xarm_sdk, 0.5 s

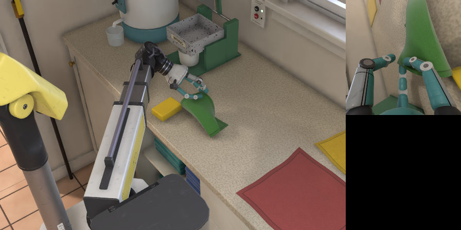R 359 -538 975, -60 -51 -62, 63 18 -76, 15, tips 0 -28 147, 8 4 146, -8 3 146. Camera -737 270 2114, 63 -39 -67, -57 -82 -6
arm.set_servo_cartesian([358.6, -538.0, 974.9, -129.3, 12.3, 120.4])
arm.set_gripper_position(89)
arm.move_thumb(0.0, -28.5, 146.8)
arm.move_index(8.0, 3.9, 146.4)
arm.move_middle(-8.4, 3.0, 146.4)

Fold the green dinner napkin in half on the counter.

arm.set_servo_cartesian([337.4, -550.4, 981.7, -127.2, 9.6, 121.7])
arm.set_gripper_position(70)
arm.move_thumb(0.0, -28.7, 146.8)
arm.move_index(5.6, 2.9, 144.9)
arm.move_middle(-5.2, 3.2, 145.1)
